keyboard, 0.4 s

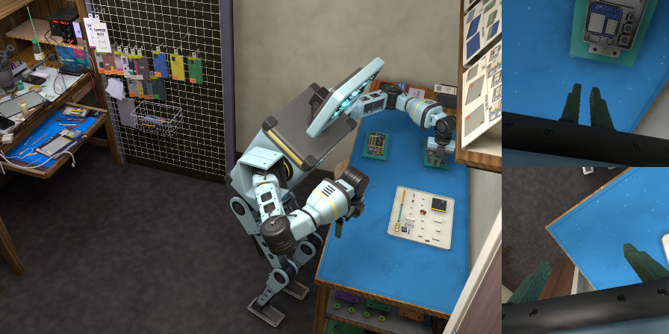R 338 1272 1188, 0 100 0, 61 0 79, 110. L 824 1409 1689, 0 100 0, 96 0 -27, 15. Base. Camera 2329, 0 65 76, 100 0 0

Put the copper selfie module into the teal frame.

L> a56 f1 s69 e2
